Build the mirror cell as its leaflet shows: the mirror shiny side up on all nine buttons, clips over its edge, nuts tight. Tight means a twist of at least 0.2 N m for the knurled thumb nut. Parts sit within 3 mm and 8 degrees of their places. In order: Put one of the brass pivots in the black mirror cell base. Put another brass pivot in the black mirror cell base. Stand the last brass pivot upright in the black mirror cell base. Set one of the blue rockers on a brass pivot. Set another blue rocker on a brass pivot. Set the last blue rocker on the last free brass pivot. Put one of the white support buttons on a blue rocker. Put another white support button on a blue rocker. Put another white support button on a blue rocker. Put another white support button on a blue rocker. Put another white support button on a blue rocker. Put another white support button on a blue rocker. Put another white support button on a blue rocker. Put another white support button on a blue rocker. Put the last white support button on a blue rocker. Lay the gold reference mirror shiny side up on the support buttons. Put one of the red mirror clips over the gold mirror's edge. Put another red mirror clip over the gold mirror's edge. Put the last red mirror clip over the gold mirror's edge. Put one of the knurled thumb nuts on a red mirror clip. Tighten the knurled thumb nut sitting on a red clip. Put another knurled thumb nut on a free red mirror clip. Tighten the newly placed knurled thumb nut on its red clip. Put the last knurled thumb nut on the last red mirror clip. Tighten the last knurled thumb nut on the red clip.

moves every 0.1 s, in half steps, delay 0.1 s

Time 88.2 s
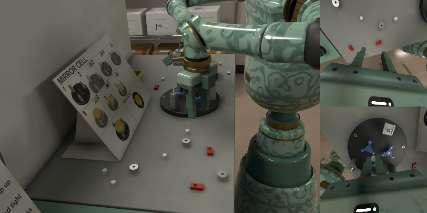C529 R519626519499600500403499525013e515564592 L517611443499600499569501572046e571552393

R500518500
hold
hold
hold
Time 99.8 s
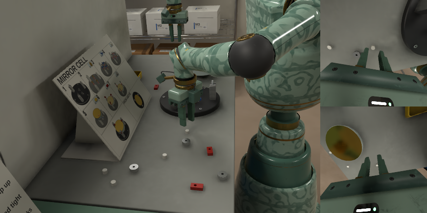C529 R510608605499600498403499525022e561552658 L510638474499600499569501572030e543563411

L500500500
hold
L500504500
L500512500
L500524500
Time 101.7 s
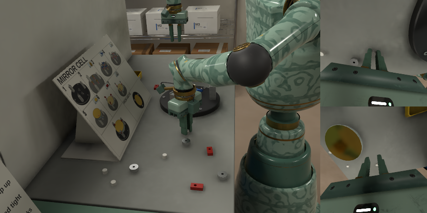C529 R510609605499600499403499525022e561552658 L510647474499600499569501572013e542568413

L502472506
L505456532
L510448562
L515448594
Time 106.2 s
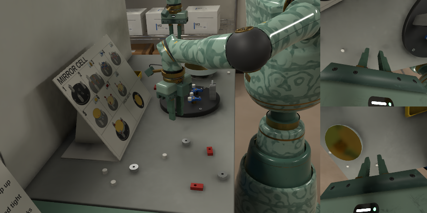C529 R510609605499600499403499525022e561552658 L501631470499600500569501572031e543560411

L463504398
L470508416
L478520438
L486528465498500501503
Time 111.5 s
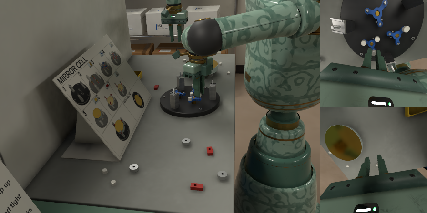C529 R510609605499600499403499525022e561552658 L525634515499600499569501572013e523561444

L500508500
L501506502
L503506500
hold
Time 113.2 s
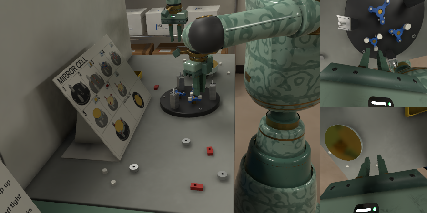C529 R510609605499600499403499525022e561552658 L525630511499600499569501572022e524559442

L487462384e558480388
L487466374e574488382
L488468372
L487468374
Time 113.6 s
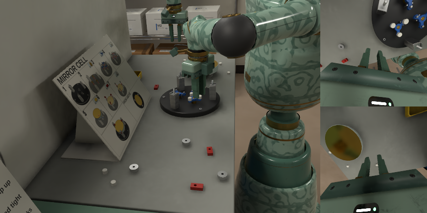C529 R510608605499600499403499525022e561552658 L522622488499600500569501572022e535554420

L488472375
L486472369
L486474369
L487474384
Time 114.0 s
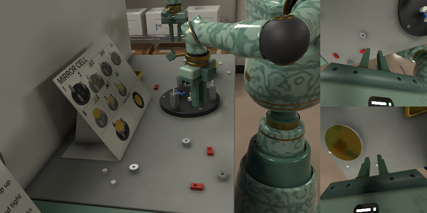C529 R510609605499600499403499525022e561552658 L519616462499600500569501572022e555552401

L488478406
L491484435
L494488455
L498494478
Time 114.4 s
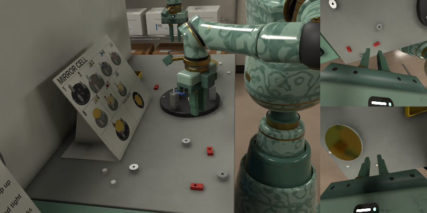C529 R510608605499600499403499525022e561552658 L517612444499600500569501572022e569552394

hold
hold
hold
B497501496
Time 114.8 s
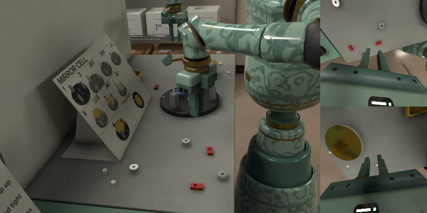C529 R510608605499600499403499525022e561552658 L516611443499600499569501572022e571552393

B486505483
B473511467
B462516452
B455519444
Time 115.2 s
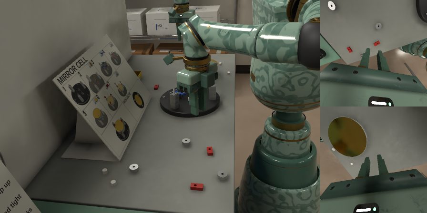C529 R523609608499600499405500531022e573552659 L518612446499600499573501568022e570552393

B453520442
B457518447
B466514458
B479508475
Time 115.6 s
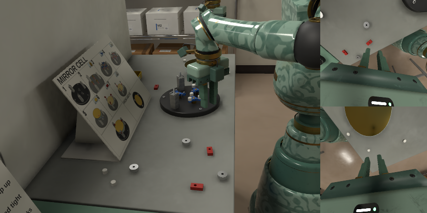C529 R556608613498600499411499545022e613552655 L526611454499600500583501555022e568552394

hold
L494502502500500500500
hold
hold
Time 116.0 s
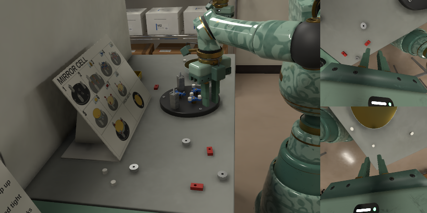C529 R561609614499600499412499548022e624552653 L527612455499600500585501553022e567552394

hold
hold
hold
hold
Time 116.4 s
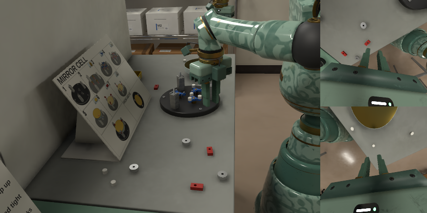C529 R562608614499600499412499548022e624552653 L527612455499600500585501553022e567552394

hold
R503508500500500500504
R501520502500500500508
R501542502
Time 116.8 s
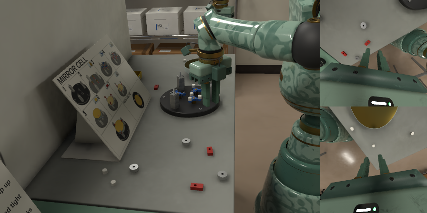C529 R562610614499600499412499548030e624552653 L527612455499600500585501553022e567552394

R501558502
R503574500
R503580500
R503570500
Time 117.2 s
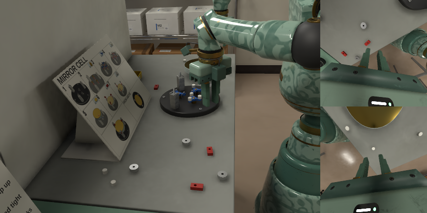C529 R562623614499600499412500548030e623556653 L527612455499600500585501553022e567552394

R503554500
R500538500
R500528500
R500514500
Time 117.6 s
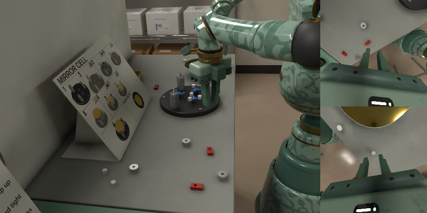C529 R562634614499600499412499548030e621560653 L527612455499600500585501553022e567552394

hold
hold
R502508499
R500518500
R500530500
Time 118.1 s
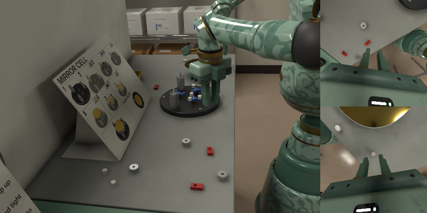C529 R562636614499600499412499548030e620561652 L527612455499600500585501553022e567552394

R501534502
R501530502
R500522500
R500512500
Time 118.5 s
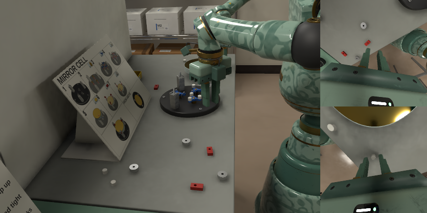C529 R562642614499600499412500548030e619563652 L527612455499600500585501553022e567553394

R502504499
hold
hold
R500498500500500500470
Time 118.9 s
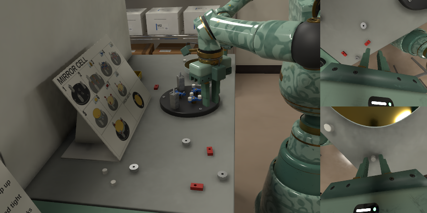C529 R562644614499600499412499548030e619564652 L527612455499600500585501553022e567552394

hold
R500500500
hold
hold
hold
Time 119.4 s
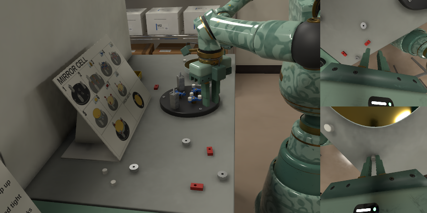C529 R562644614499600499412499548013e618564652 L527612455499600500585501553022e567552394

R500488500
R502472499
R498450491
R491432479
R476426452e461472491
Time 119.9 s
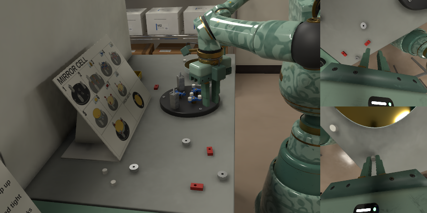C529 R562638614498600499412499548013e620562652 L527612455499600500585501553022e567553394

R462430425
R449450407
R443472396500500500500
R442486392
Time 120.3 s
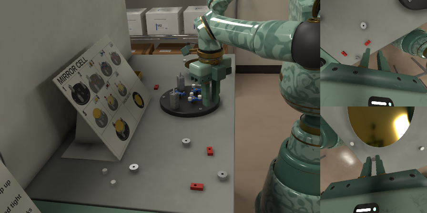C529 R554625600499600499412499548013e607557649 L527612455499600500585501553022e567553394

R440490389
R441492391
R440492389
R442490392
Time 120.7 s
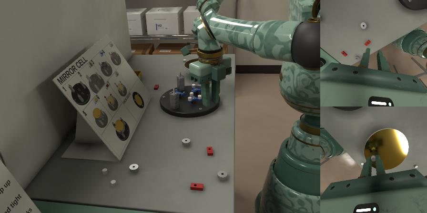C529 R542622577499600500412500548013e585558635 L527612455499600500585501553022e567553394

R439490392
R439490392
R438492390
R440492389
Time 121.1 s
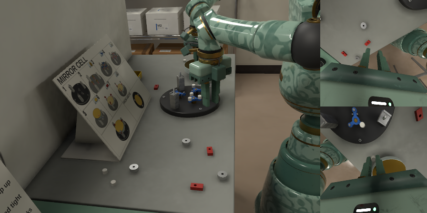C529 R529620554500600500412500548013e569558615 L527612455499600500585501553022e567553394

R442496392
R446510402
R451526416
R466536450
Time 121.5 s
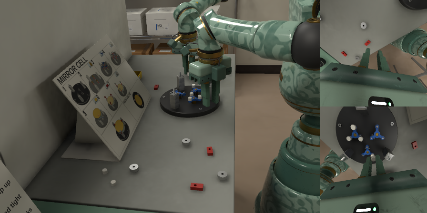C529 R517620532500600500412500548013e560559591 L527612455499600500585501553022e567553394

R481540477
R491534495
R496528501
hold
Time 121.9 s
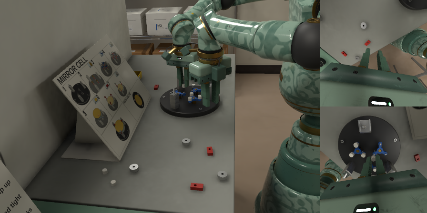C529 R512628524499600499412499548013e559564580 L527612455499600500585501553022e567553394

hold
R501500502
hold
hold
hold
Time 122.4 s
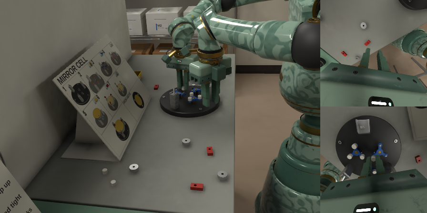C529 R512630524499600499412499548013e559565580 L527612455499600500585501553022e567553394

R501504502
R501508504
R501510504
R503510503
R501510502
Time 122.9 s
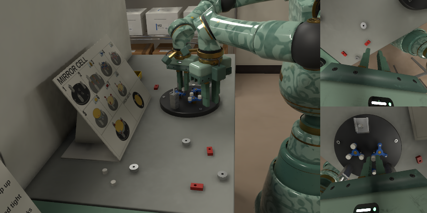C529 R512631525499600499412499548013e559566580 L527612455499600500585501553022e567553394

R501508502
R502506499
R502506499
hold
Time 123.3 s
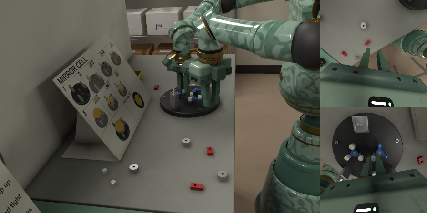C529 R512633525499600499412499548013e560567580 L527612455499600500585501553022e567553394

hold
hold
R498494501
R498486501
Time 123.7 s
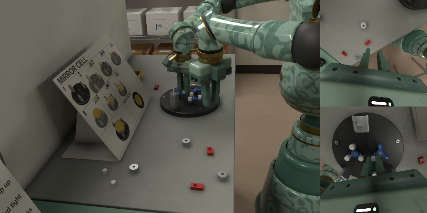C529 R512634525499600499412499548013e560567580 L527612455499600500585501553022e567553394

R500480500
R503480500
hold
hold
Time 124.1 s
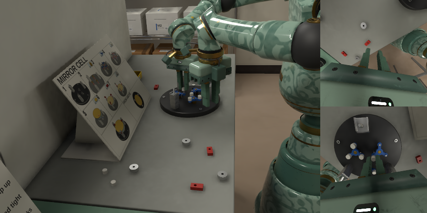C529 R512630525498600499412499548013e559565581 L527612455499600500585501553022e567553394

hold
R500506500
R500512500
R502514499
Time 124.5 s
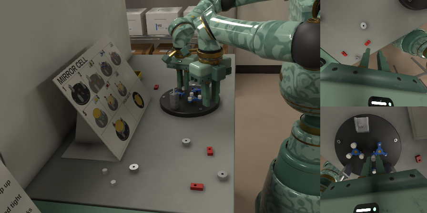C529 R512630525499600499412499548013e559565581 L527612455499600500585501553022e567553394

R500512497
R500510497
R502506499
R502504499
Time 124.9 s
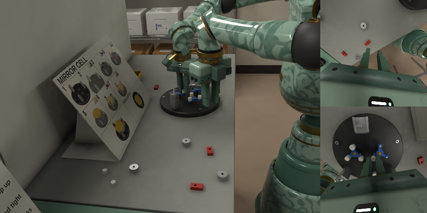C529 R512633525499600499412499548013e560567580 L527612455499600500585501553022e567553394

hold
hold
hold
R503498500500500500514
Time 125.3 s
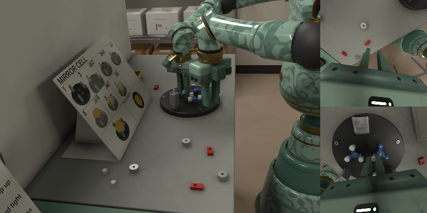C529 R512634525499600499412499548013e560567579 L527612455499600500585501553022e567553394

R501498502500500500509
R500498500
hold
R502492499
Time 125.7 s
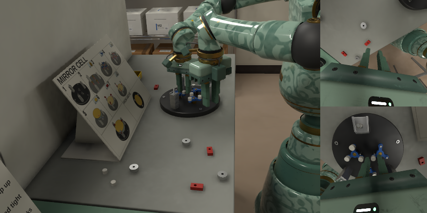C529 R512634525499600499412499548022e560567580 L527612455499600500585501553022e567553394

R501480502
R513470515500504500500
R532462539500510500500
R556466565500516500505
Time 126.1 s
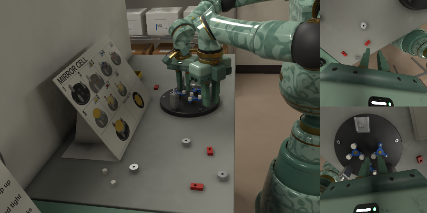C529 R513630525499600499413499549022e559565582 L527612455499600500585501553022e567553394

R578480586500520500500e527492621
R591490598499524498500
R592494603500526497500
R591496601500526497500
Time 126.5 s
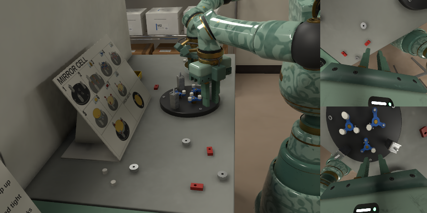C529 R527625542497600499420498560027e565562605 L527612455499600500585501553022e567553394

R594498601500526497500
R595498600500526497505
R594498599500526497500
R589504595500524497500
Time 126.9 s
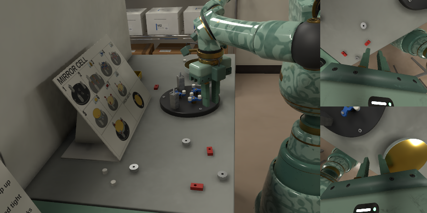C529 R546625563497600499433499574029e579562629 L527612455499600500585501553022e567553394

R583514592502522499500
R568526576502518499500
R548538551500512497500
R526542528500508497500
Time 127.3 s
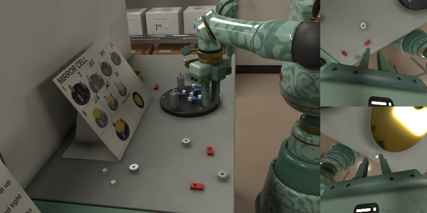C529 R562627581497600499445499583032e599563644 L527612455499600500585501553022e567553394

R511538514502504499503
R502524506
R501512502502500499495
hold
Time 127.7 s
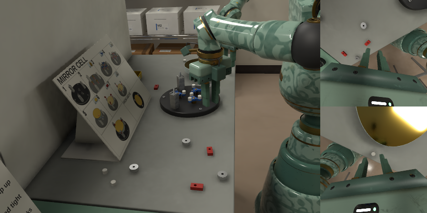C529 R565635585498600500448499585035e604566646 L527612455499600500585501553022e567553394

hold
hold
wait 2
R502508499
R502518499
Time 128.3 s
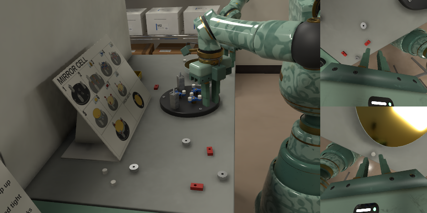C529 R565635585498600500448499585030e603566646 L527612455499600500585501553022e567552394

R503528500
R503534500
R503530500
R502524499
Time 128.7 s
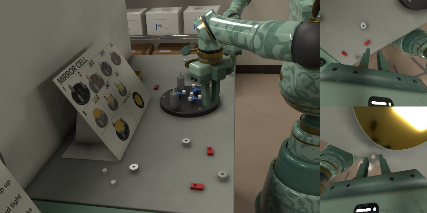C529 R565642585499600500448499585030e603569645 L527612455499600500585501553022e567552394

hold
R500504500
R500500500
R500500500498500501470
hold
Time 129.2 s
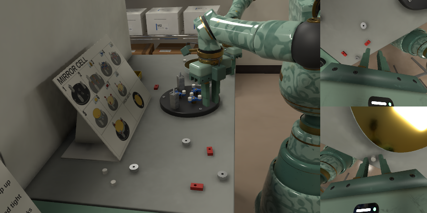C529 R565644585499600500448499585030e603570645 L527612455499600500585501553022e567552394

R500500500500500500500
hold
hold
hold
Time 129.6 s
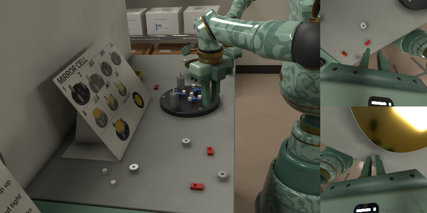C529 R565644585498600500448499585013e603571645 L527612455499600500585501553022e567552394

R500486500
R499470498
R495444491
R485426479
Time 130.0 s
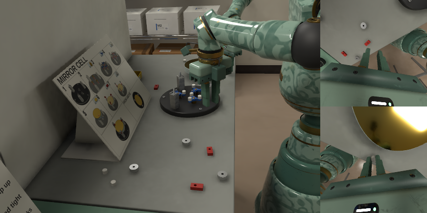C529 R565640585498600500448499585013e603569645 L527612455499600500585501553022e567552394

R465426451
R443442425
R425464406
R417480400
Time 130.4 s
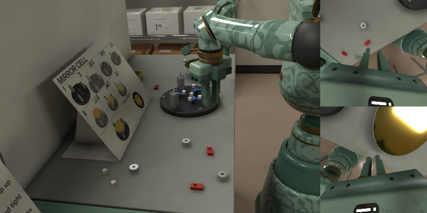C529 R556626573499600500448499585013e592564640 L527612455499600500585501553022e567552394

R418490397
R416492395
R416494395
R415494397
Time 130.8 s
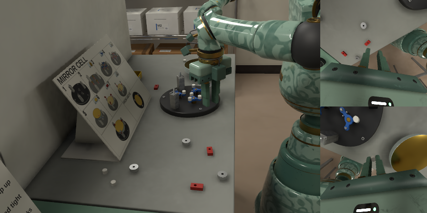C529 R539624551499600500448500585013e573564620 L527612455499600500585501553022e567552394

R421498404
R430504412
R447514432
R464522457
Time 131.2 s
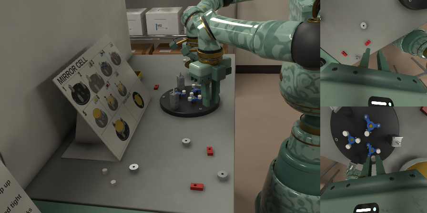C529 R523624532500600500448500585013e562564597 L527612455499600500585501553022e567552394

R481526480
R492526496
R498518501
hold
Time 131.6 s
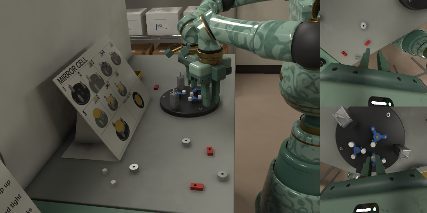C529 R519629528499600500448499585013e561567589 L527612455499600500585501553022e567552394

hold
hold
R501506502
R501510502
R500512500
